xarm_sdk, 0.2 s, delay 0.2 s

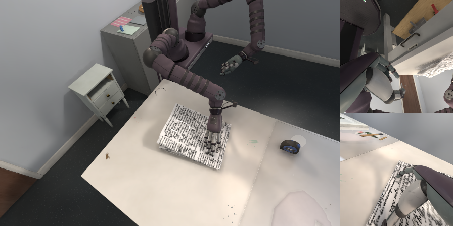R 589 -556 905, 32 -1 -95, 16 -99 6, 114, tips 18 -43 127, 23 116 138, 4 171 116, -18 161 111, -41 136 96. L 430 -183 1013, -31 -92 24, 42 9 90, 16, tips 15 -19 139, 15 -65 141, 6 -35 80, -9 -32 70, -22 -32 62. Camera 664 -994 1754, -40 42 -81, 83 54 -13
right.set_servo_cartesian([588.6, -556.0, 904.8, 176.3, -18.4, 10.3])
right.set_gripper_position(850)
right.move_thumb(18.5, -43.4, 126.7)
right.move_index(22.9, 116.2, 138.5)
right.move_middle(4.2, 170.7, 116.1)
right.move_ring(-18.1, 161.3, 110.5)
right.move_little(-41.1, 135.9, 96.2)
left.set_servo_cartesian([430.4, -182.7, 1012.9, 75.4, 20.8, -23.7])
left.set_gripper_position(116)
left.move_thumb(14.9, -19.3, 139.4)
left.move_index(15.0, -65.0, 140.8)
left.move_middle(6.3, -34.6, 80.1)
left.move_ring(-9.0, -31.9, 70.3)
left.move_little(-22.1, -31.9, 62.4)

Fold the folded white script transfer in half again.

right.set_servo_cartesian([588.0, -557.8, 941.9, 177.1, -18.1, 9.9])
right.move_thumb(17.4, -43.3, 126.7)
right.move_index(21.9, 114.8, 139.2)
right.move_ring(-18.1, 160.9, 110.9)
right.move_little(-41.5, 136.3, 96.1)
left.set_servo_cartesian([430.7, -183.2, 1012.9, 75.4, 20.8, -23.7])
left.set_gripper_position(120)
left.move_thumb(14.5, -19.7, 139.7)
left.move_index(14.8, -65.1, 140.8)
left.move_middle(6.2, -34.7, 80.3)
left.move_ring(-9.0, -31.9, 70.4)
left.move_little(-22.4, -32.5, 62.2)
